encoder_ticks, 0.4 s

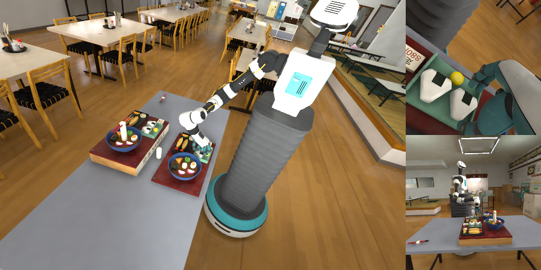R joints 1 33 96 69 -100 -96, 325 -319 830, 4 -1 -100, -24 97 -2, 54, tips 15 12 124, 24 81 125, 7 81 125, -10 41 64, -21 39 58. Torso joints 439. Base. Camera 1056 -29 1602, -71 -29 -64, -50 85 17
2060,2429,3146,2838,915,959,54,15,12,124,24,81,125,7,81,125,-10,41,64,-21,39,58,439,0,0,2048

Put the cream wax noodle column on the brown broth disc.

2056,2506,3164,2914,987,1069,48,15,18,124,24,75,125,7,75,125,-10,40,66,-21,39,59,439,0,0,2048
